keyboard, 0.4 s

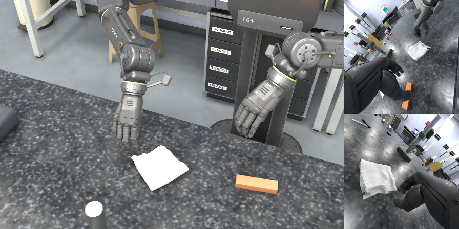R -100 786 724, -1 99 -10, -22 -10 -97, 20, tips 13 25 103, 18 57 105, 3 59 105, -10 59 102, -24 60 92. L 181 689 682, 0 100 0, 85 0 53, 49, tips 13 -8 104, 18 -70 105, 3 -70 105, -10 -70 102, -23 -72 92. Camera 836, 0 70 72, 100 0 0

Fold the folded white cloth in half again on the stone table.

R> d17 f1 s7 i1 e16 l1 z4 thumb 1 0 0 index 0 -1 1 middle 1 -2 0
